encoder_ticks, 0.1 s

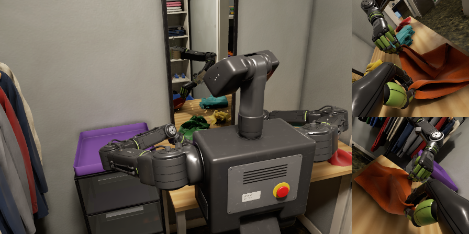R joints 78 55 -92 92 134 -49 -73, 469 -155 894, 2 27 -96, 7 96 27, 3, tips 16 40 123, 21 58 126, 4 58 125, -13 52 122, -27 54 109. L joints 72 34 -83 91 102 -51 -42, 472 25 873, 0 -10 -99, -4 99 -10, 1, tips 17 -45 121, 19 -61 125, 3 -61 126, -13 -54 122, -28 -56 109. Torso joints 406. Base. Camera -564 313 1580, 90 -18 -40, -22 -97 -6
2930,2676,996,3094,3568,1485,1216,3,16,40,123,21,58,126,4,58,125,-13,52,122,-27,54,109,2865,2437,1100,3078,3211,1462,1566,1,17,-45,121,19,-61,125,3,-61,126,-13,-54,122,-28,-56,109,406,0,0,2048

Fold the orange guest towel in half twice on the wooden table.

2926,2641,1011,3024,3576,1451,1197,0,17,51,118,20,47,122,4,54,123,-13,52,122,-27,54,109,2858,2415,1119,3012,3238,1442,1511,0,19,-68,109,20,-41,117,5,-50,121,-13,-54,122,-28,-56,109,406,0,0,2048
